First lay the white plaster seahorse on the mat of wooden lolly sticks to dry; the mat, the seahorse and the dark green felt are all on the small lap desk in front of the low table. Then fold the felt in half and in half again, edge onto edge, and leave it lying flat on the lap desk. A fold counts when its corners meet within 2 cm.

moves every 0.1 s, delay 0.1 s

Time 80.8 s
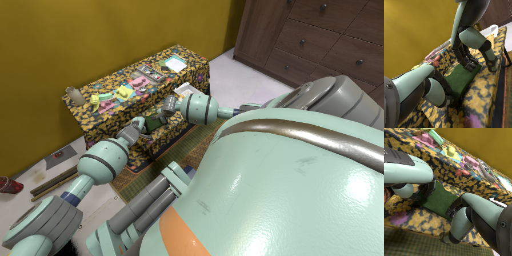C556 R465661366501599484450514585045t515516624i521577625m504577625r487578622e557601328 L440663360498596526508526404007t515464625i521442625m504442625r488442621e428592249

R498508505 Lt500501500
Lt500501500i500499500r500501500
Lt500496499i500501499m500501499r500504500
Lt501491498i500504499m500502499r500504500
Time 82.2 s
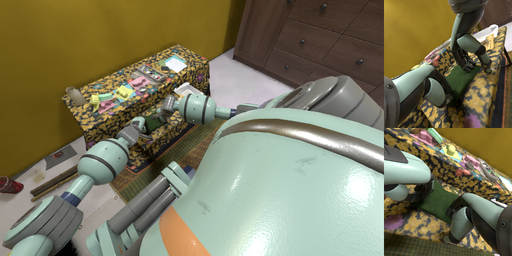C556 R464663368501599485450514585045t515516624i521577625m504576625r487578622e555601328 L440664360498596526508526404001t516460622i521444624m504443624r488444622e429592249

Ri500501500 Lt500510502i500494501r500492500
Lt500508502r500494500
R501496499 L500495497t500507501r500497501
R501485499m500504501 L499484494t500507501
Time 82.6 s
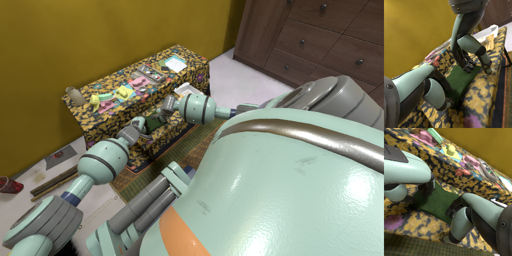C556 R463663368501599485450514585045t515516624i521577626m504576625r487578622e555601328 L440663360498596526508526404017t515468624i521436625m504436625r488436621e429592249

R501475501 L497474491
R502470502i500499500m500498500 L496470487499500500500t500499500r500501500
R505469506500499502500m500497499 L492474477498499500500t500497500e469492483
R510470513501497505500 L488479465497497500500e465494474
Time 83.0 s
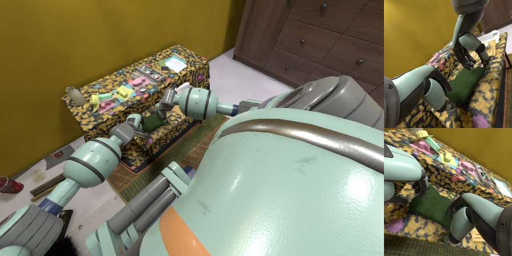C556 R464653368501599484450514585047t515516624i521578626m504579626r487578622e557599330 L438653356498597526509526404023t515474625i521436625m504435625r488435622e420591244

R517471522501495508500 L484483455496496500500t500498500
R523474528501493511500 L483485452495496499500
R523478529502493511500e526478509 L482486451495496499500
R520483524502495509500 L481486451495496499500
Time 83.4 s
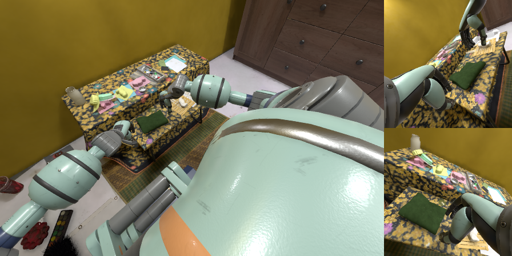C556 R471641378490599486442505581046t515516624i521577626m504577625r487578622e567592334 L431645337497598520514520403021t515471625i521436625m504435625r488435622e405590231

R513489515501497506500 L481486451495496499500
R506496506 L481486451495496499500e475487463
L482486452495496499500e477485463
R501501500 L483486453495496499500e480485464
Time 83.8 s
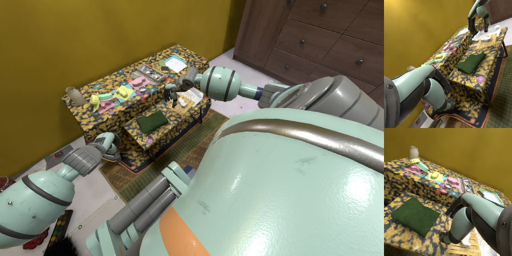C556 R475637383484598487438500579046t515516624i521577626m504577625r487578622e575585335 L423639317497599514520514403020t515471625i521436625m504435625r488435622e394587214

R501501500 L485489460496497500500e485487469
L489492470497498500500
L494495482498498500500
L498498492498499500500
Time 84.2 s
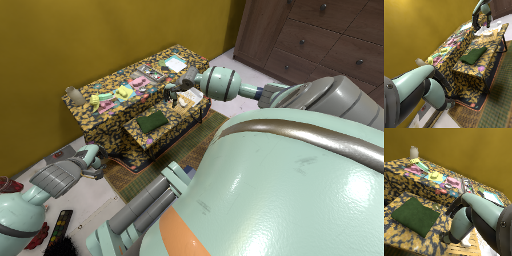C556 R475637383484598487438500579046t515516624i521577626m504577625r487578622e575585336 L417634302498599510524510403020t515471625i521436625m504435625r488435622e387582200

hold
hold
hold
R496505497501500499500t500497500i500504500m500504500r500504500
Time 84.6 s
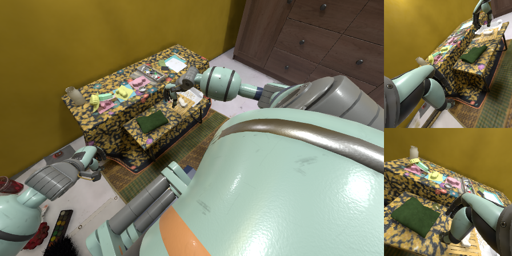C556 R475637383484598487438500579046t515516624i521577626m504577625r487578622e575585336 L417634301498600508525509404020t515471625i521436625m504435625r488435622e387581199

R490509495502500497500t500493500i500507500m500507500r500507500
R487511493502500496500t500490500i500510500m500510500r500510500
R488510494502500496500t500489500i500510500m500510500r500510500
R488510494502500497500t500489500i500510500m500511500r500511500
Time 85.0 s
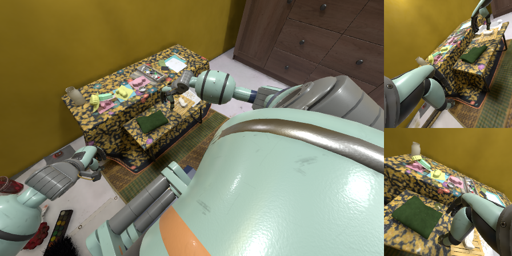C556 R470640381488599489438501579063t515508624i521586626m504586625r487587622e570588335 L417634301498600508525509403020t515471625i521436625m504435625r488435622e387581199

R487510494502500497500t500489500i500510500m500511500r500511500
R487510493502500496500t500489500i500509500m500511500r500511500
R487510493502500496500t500489499i500508500m500510500r500509500
R488510494502501497500i500508498m500508500r500508499
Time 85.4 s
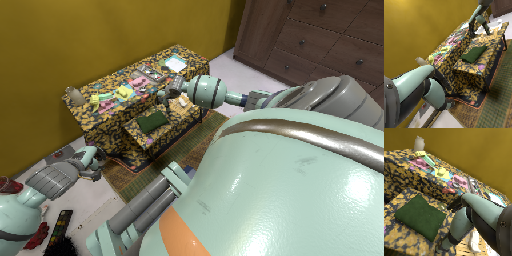C556 R465644379493599492438502579092t515493624i521600626m504600625r487601622e564592335 L417634301498600508525509403020t515471625i521436625m504435625r488435622e387581199

R488510494502500497500
R488510494503500496500
R488511494503500496500t500499500
R489512494502500497500
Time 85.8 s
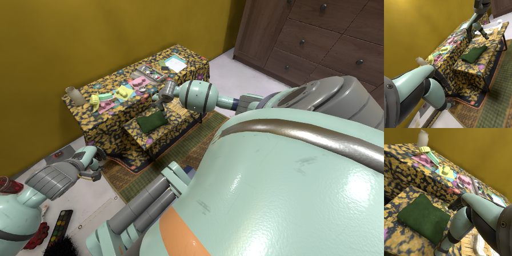C556 R460648377499600495439503579096t515489623i521602625m504606625r487607621e557595334 L417634301498600508525509403020t515471625i521436625m504435625r488435622e387581199

R491512496502500497500
R493513498
R496514499
R498514500
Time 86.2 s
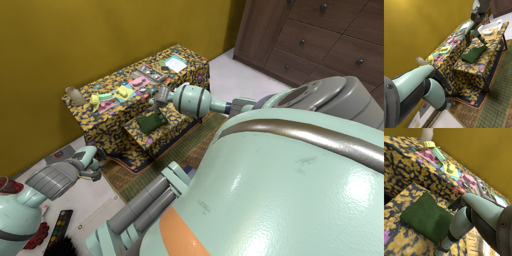C556 R456653376502600497439503579096t515488623i521602625m504606625r487607621e551598332 L417634301498600508525509403020t515471625i521436625m504435625r488435622e387581199

R499514500
R499514501
R500514501
R500513501
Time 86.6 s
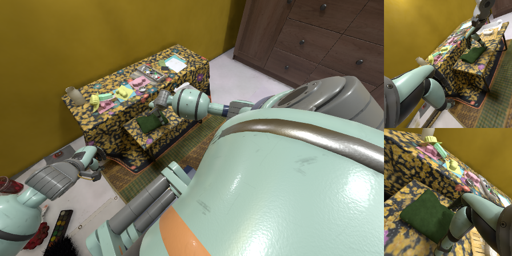C556 R455658376502600497439503579096t515488623i521602625m504606625r487607621e549600331 L417634301498600508525509403020t515471625i521436625m504435625r488435622e387581199

R499511502
R499510503
R498508503
R499508502
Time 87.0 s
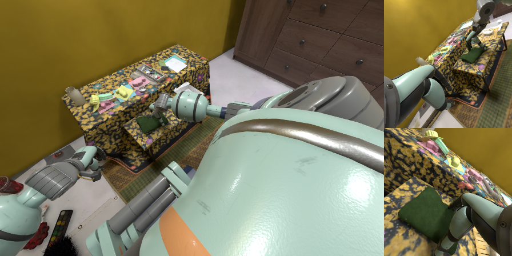C556 R454663377502600497439503579096t515488623i521602625m504606625r487607621e547601330 L417634301498600508525509403020t515471625i521436625m504435625r488435622e387581199

R499506502
R500504501
Ri500505498
hold
R501502500i500506498
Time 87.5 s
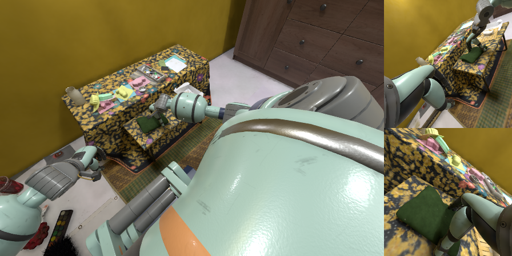C556 R454664378502600498439503579096t515488623i521602625m504606625r487607621e545601329 L417634301498600508525509404020t515471625i521436625m504435625r488435622e387581199

Rt500503501i500502500m500498500r500497500
R502501500t500506501i500496500m500495500r500494500
R503501500t500505501i500496501m500495500r500494500
Rt500505500i500495500m500495500r500494500
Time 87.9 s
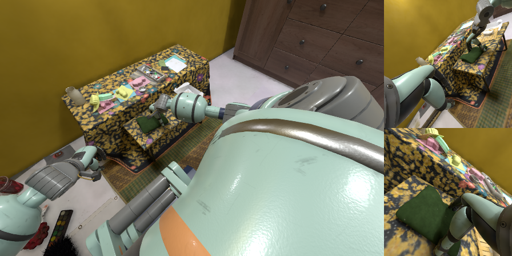C556 R454665378502600498439503579096t515491624i521603625m504605625r487604621e545601329 L417634301498600508525509403020t515471625i521436625m504435625r488435622e387581199

R503502499t500503500i500496500m500494500
R504502499t500501500i500499500m500499500r500497500
Rt500516502i500491502m500494501r500495500
R502501500t501529501i500484502m500490501
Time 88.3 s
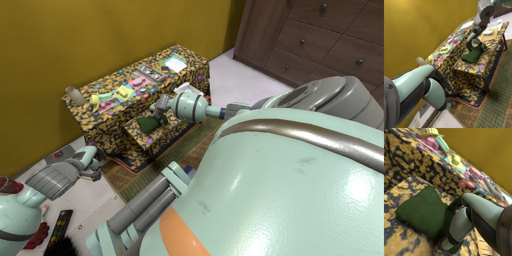C556 R455665378502600498439503579089t515496624i521598625m504601625r487598621e546601329 L417634301498600508525509403020t515471625i521436625m504435625r488435622e387581199

Rt501525500m500491500
Rt501510499i500493500r500497500
Rt500507497i500489498m500489499r500494500
Rt499502498i500491498r500491500
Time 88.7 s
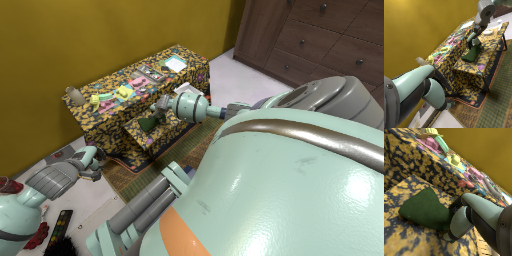C556 R455664378502600498439503579053t516521625i521586627m504591625r487593621e547601329 L417634301498600508525509403020t515471625i521436625m504435625r488435622e387581199

Rt499500499i500494499r500490500
Ri500497500m500495500r500490500
R501501500r500490500
Rt500499500
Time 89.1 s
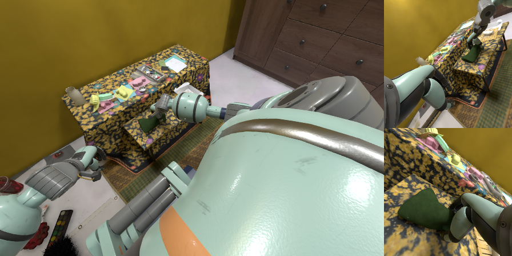C556 R455665378502600498439503579044t515521624i521578625m504581625r487581621e546601329 L417634301498600508525509403020t515471625i521436625m504435625r488435622e387581199

Rr500495500
hold
Rt500499500
hold
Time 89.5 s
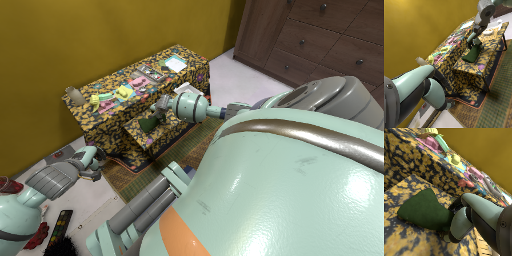C556 R455665378502600498439503579044t515519624i521577625m504579625r487573621e547601329 L417634301498600508525509403020t515471625i521436625m504435625r488435622e387581199

hold
Rt500496501i500503501m500503501r500504501
R501501499t500484502i500514502m500514502r500515502
Rt500475501i500521501m500522501r500523501
Rt500477498i500520498m500521499r500523500
Ri500517496m500517498r500517498
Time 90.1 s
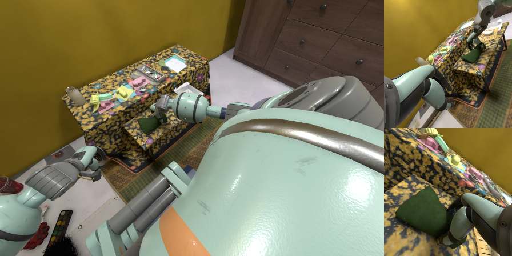C556 R455664378502600498439503579073t515503626i521590628m504591626r487588623e547601329 L417634301498600508525509404020t515471625i521436625m504435625r488435622e387581199

Ri500511496m499511498
Ri500510496m499508499
Ri500504498
Ri501500500m500502500
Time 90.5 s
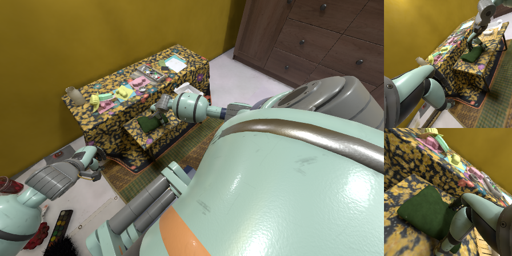C556 R455665378502600498439503579096t515490623i521605624m504608624r487605621e547601329 L417634301498600508525509403020t515471625i521436625m504435625r488435622e387581199

Ri500499500m500499500
hold
Rm500498501
Rm500497501
Rm500497500
R502501499i501503499m500496500
Ri501504499
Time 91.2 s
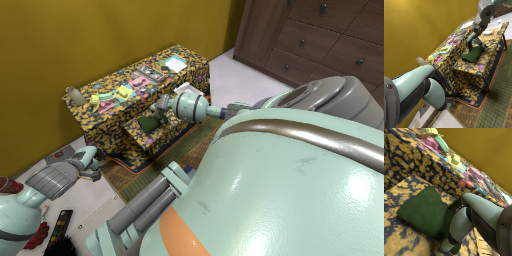C556 R455665378502600498439503579096t515490623i521601626m504607625r487605621e547601329 L417634301498600508525509403020t515471625i521436625m504435625r488435622e387581199

R502501498i501505499
Rm500498501
R502501499i500502499
R502501499i499500500
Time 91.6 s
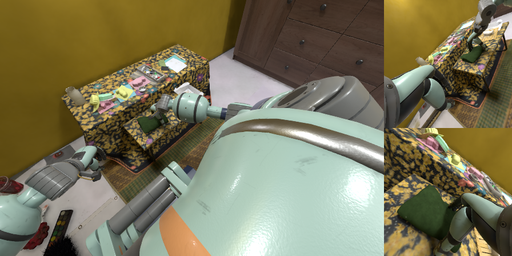C556 R455665378502600498439503579096t515490623i521604625m504605625r487605621e547601329 L417634301498600508525509403020t515471625i521436625m504435625r488435622e387581199

Rm500497501
Ri500501500
R502502498
hold
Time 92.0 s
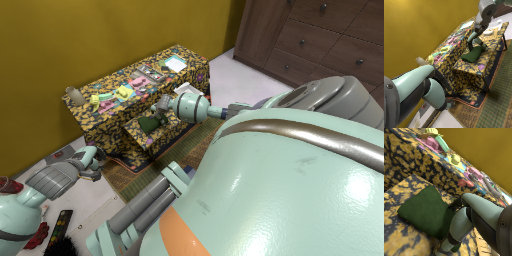C556 R456664378502600498439503579096t515490623i521604625m504605625r487605621e548601329 L417634301498600508525509403020t515471625i521436625m504435625r488435622e387581199

hold
R502501499
R502493498
R502481499m500496500
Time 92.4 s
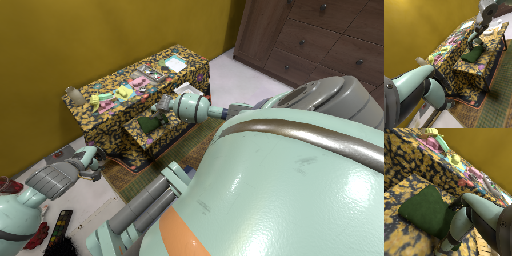C556 R456664377502600498439503579096t515490623i521604625m504605626r487605621e548601329 L417634301498600508525509403020t515471625i521436625m504435625r488435622e387581199

R501471500m500499500
R502468501m500502499
R508469503499500502500
R516469506497500505500
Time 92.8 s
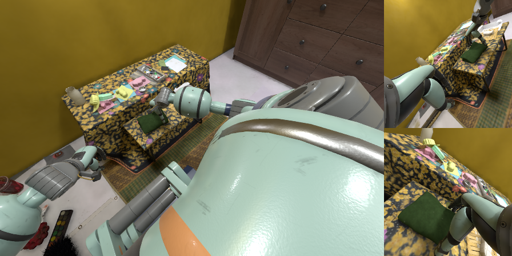C556 R457653377502600498439503579096t515490623i521604625m504603625r487605621e551599331 L417634301498600508525509403020t515471625i521436625m504435625r488435622e387581199

R528471510495500508500
R537473514493500510500
R538478515493500510500
R531483512495500509500e528481505
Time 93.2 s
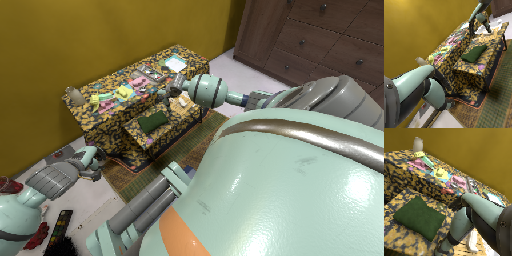C556 R468641381490599490439502579096t515490623i521604625m504604625r487605621e564592334 L417634301498600508525509403020t515471625i521436625m504435625r488435622e387581199

R518490507497500506500
R508496503
hold
hold
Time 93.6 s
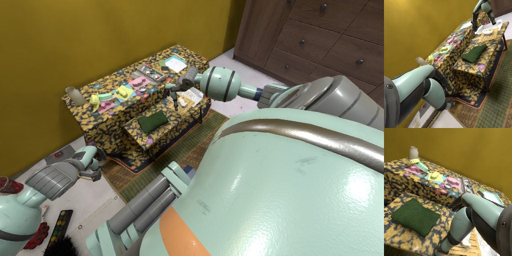C556 R474637383484598487438500579096t515490623i521604625m504604625r487605621e574586335 L417634301498600508525509403020t515471625i521436625m504435625r488435622e387581199

hold
hold
hold
hold
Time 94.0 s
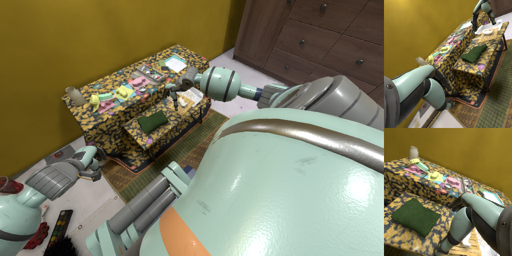C556 R474637383484598487438500579096t515490623i521604625m504604625r487605621e574586335 L417634301498600508525509403020t515471625i521436625m504435625r488435622e387581199

hold
hold
hold
hold
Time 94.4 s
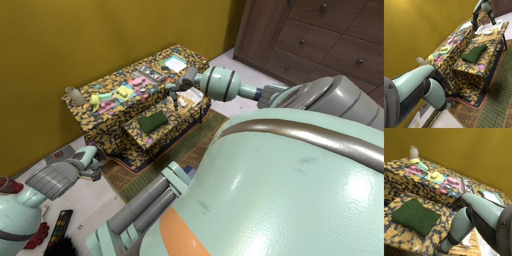C556 R474637383484598487438500579096t515490623i521604625m504604625r487605621e574586335 L417634301498600508525509403020t515471625i521436625m504435625r488435622e387581199

done
